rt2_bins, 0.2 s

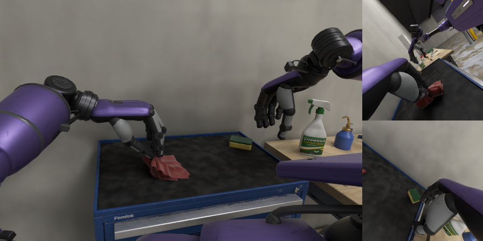R 720 -46 136, 0 0 -100, 100 0 0, 90, tips 26 24 218, 37 140 219, 7 140 219, -22 141 213, -48 145 191. L 720 404 74, 1 -47 -88, -3 88 -47, 0, tips 26 -71 217, 37 -95 220, 7 -89 219, -22 -88 212, -49 -92 191. Camera 12 541 431, 90 -29 -32, -29 -96 5

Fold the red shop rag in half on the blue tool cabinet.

0 128 128 128 128 128 128 118 128 128 128 128 128 128 128 128 128 128 128 128 128 128 128 128 111 148 128 128 128 255 128 128 128 128 128 128 128 128 128 128 128 128 128 128 128
